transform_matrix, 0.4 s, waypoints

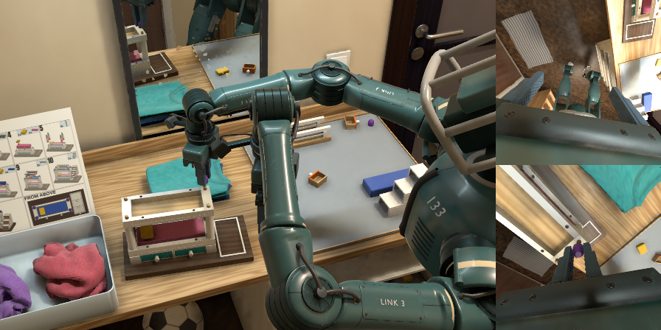R 618 -189 213, 0 0 -100, -13 -99 0, 18. L 406 95 435, 0 0 -100, 0 -100 0, 110. Base. Camera 272 872 1205, 17 -74 -65, -98 -21 -1
right matrix: 0.991 -0.134 0.000 0.618 -0.134 -0.991 0.000 -0.189 0.000 0.000 -1.000 0.213; gripper: 0.018
left matrix: 1.000 0.001 0.000 0.406 0.001 -1.000 0.000 0.095 0.000 0.000 -1.000 0.435; gripper: 0.110
base: 0.000 0.000 0.000

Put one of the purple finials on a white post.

right matrix: 0.992 -0.125 0.000 0.618 -0.125 -0.992 -0.001 -0.190 0.000 0.000 -1.000 0.209; gripper: 0.008
